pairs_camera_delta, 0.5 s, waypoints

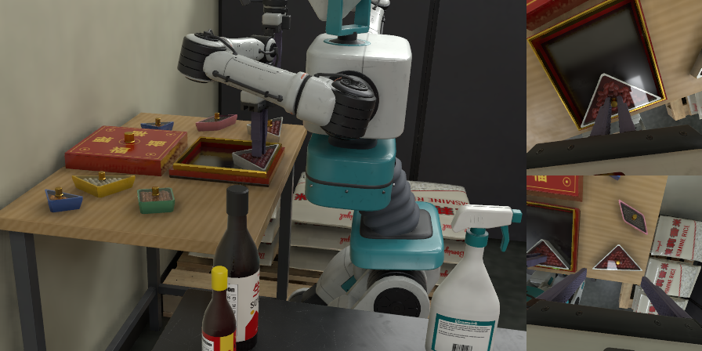R 27 -303 1819, -3 93 36, 18 -35 92, 128. L -11 -64 1608, -2 93 36, 41 -32 86, 14. Base. Camera 562, 3 -93 -36

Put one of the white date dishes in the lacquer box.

R: position x=+0 y=+0 z=+0 | L: position x=+0 y=+0 z=+0 grip=+14
